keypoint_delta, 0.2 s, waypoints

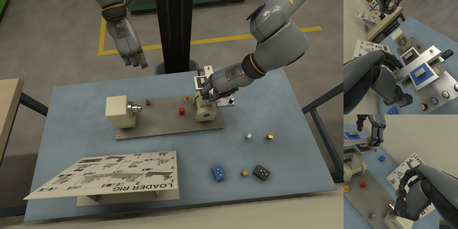R -131 431 373, 0 100 0, 35 0 -94, 10, tips 18 28 108, 25 63 109, 6 45 64, -14 43 56. L 132 485 286, 6 100 1, 99 -6 10, 68, tips 17 -5 123, 27 -89 125, 6 -89 124, -13 -40 67. Base. Camera 752, -5 92 40, 100 5 0

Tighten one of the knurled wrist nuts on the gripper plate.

R499500500503500491496500509t501505498i500495498m500500500r500500500 L495489500497501498506500500t500499501i500500500m500501500r500500500 B500500500
